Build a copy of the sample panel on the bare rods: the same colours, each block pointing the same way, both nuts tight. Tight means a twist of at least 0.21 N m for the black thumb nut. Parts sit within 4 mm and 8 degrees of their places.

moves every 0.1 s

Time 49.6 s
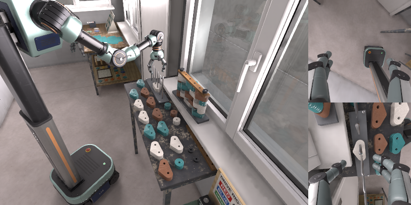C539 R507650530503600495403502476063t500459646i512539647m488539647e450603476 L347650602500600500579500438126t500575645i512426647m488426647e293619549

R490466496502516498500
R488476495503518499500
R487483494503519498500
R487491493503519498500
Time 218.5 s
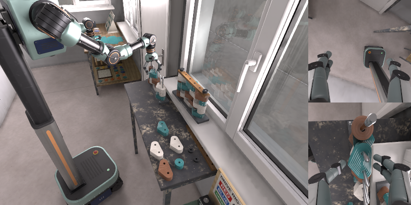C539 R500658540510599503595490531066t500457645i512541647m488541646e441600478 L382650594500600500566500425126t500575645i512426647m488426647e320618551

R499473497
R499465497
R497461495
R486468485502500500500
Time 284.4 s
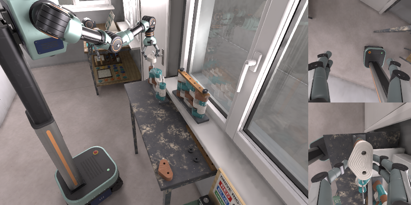C539 R496636551505600501595495532052t500466645i512535646m488535646e444586488 L382650594500600500566500425126t500575645i512426647m488426647e320618551

hold
hold
R500499498
R500500498
R499501498
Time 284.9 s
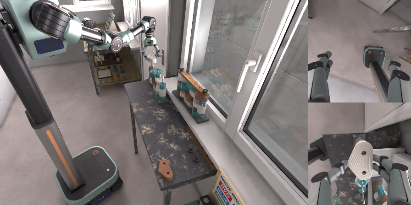C539 R496637551505600501595495532052t500466645i512535646m488535646e444586488 L382650594500600500566500425126t500575645i512426647m488426647e320618551

R499502499
R499504499
R499504499
R499504498
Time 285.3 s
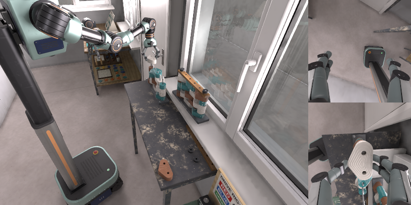C539 R496639552505600501595495532052t500466645i512535646m488535646e444586488 L383650594500600500566500425126t500575645i512426647m488426647e320618551

R499504498
R500504498
R500504498
R499504498
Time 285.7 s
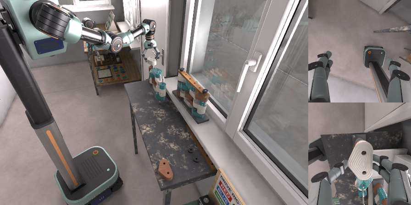C539 R496641552505600501595495532052t500466645i512535646m488535646e445586488 L383650594500600500566500425126t500575645i512426647m488426647e320618551

R499504498
R499504498
R499504498
R499504498
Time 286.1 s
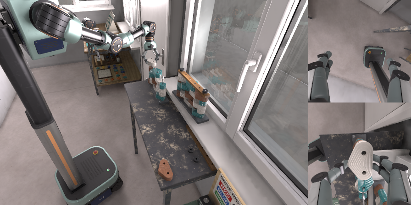C539 R496644552505600501595495532052t500466645i512535646m488535646e445587488 L382650594500600500566500425126t500575645i512426647m488426647e320618551

R499504498
R499502499
hold
R499498498
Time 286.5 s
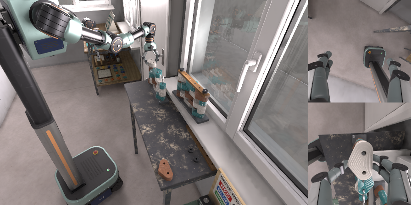C539 R496645552505600501595495532052t500466645i512535646m488535646e445586488 L383650594500600500566500425126t500575645i512426647m488426647e320618551

hold
hold
hold
R499502498
R500506498
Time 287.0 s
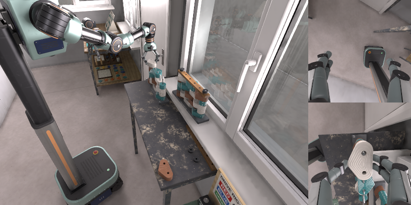C539 R496646552505600501595495532052t500466645i512535646m488535646e445587487 L382650594500600500566500425126t500575645i512426647m488426647e320618551

R500510497
R500511498
R500511498
R500507498
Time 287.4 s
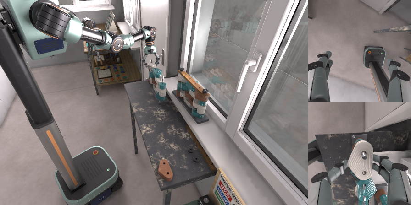C539 R496652551505600501595495532052t500466645i512535646m488535646e446586487 L383650594500600500566500425126t500575645i512426647m488426647e320618551

R499503498
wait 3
Rt500511498i500491499m500491499
Rt500501500i500499500m500499500
Rt500499500i500501500m500501500
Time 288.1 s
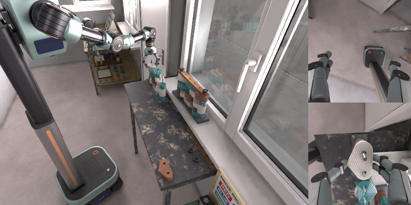C539 R496652552505600501595495532053t500465645i512535646m488535647e446586487 L382650594500600500566500425126t500575645i512426647m488426647e320618551

Rt500498500i500503500m500503500
Rt500497500i500504500m500504500
Rt500497500
Ri500501500
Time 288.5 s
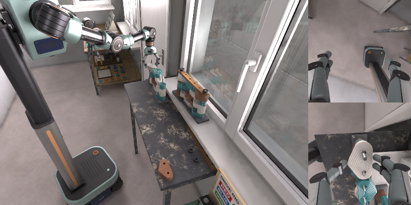C539 R496652552505600501595495532061t500461645i512539646m488539647e446586487 L382650594500600500566500425126t500575645i512426647m488426647e320618551

Rt500498500i500501500
hold
hold
Rt500499500
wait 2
R499494497t500498500i500502500m500503500
R500487496
R501480493t500498500m500502500
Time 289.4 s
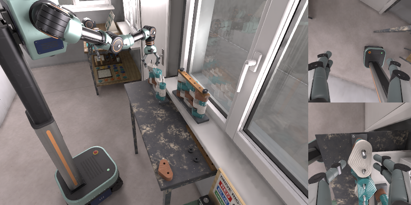C539 R496650551505600501595495532066t500458645i512541646m488541647e445587487 L382650594500600500566500425126t500575645i512426647m488426647e320618551

R502476487501500500500
R506479475502500499500
R509485464
R512491455501500499500
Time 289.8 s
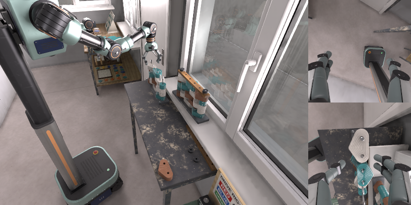C539 R499642543506600503595493532067t500457645i512541646m488542647e443595482 L382650594500600500566500425126t500575645i512426647m488426647e320618551

R514495452502500498500
R515498450
R515499450501501499500
R515500452501501499500
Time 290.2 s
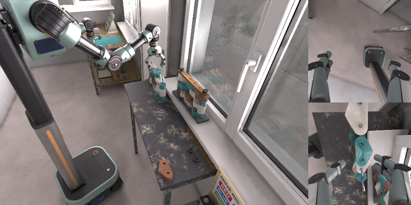C539 R505640523508599506595490531067t500457645i512541646m488542647e444606468 L382650593500600500566500425126t500575645i512426647m488426647e320618551

R514501453501500499500
R514500451500500499500
R513501452500500499500
R512503452500500499500
